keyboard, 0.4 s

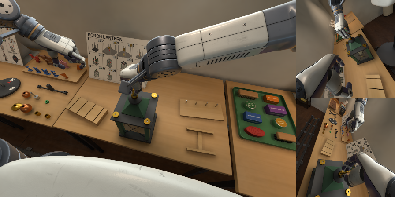R -55 375 291, -1 100 0, -74 0 67, 7, tips 13 38 122, 23 60 124, 6 58 123, -10 40 64, -21 39 57. L -293 347 387, 0 100 0, -100 0 -1, 37, tips 15 -11 113, 15 -82 113, 6 -43 74, -10 -40 66, -22 -39 60. Base. Head 14 55. Camera 1450, 0 82 57, 100 0 0

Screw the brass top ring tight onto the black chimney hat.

R> a1 w3 k1 e44 z3 thumb -1 -8 2 index 0 3 0 middle 0 3 1 ring 0 1 -4 little -1 1 -3
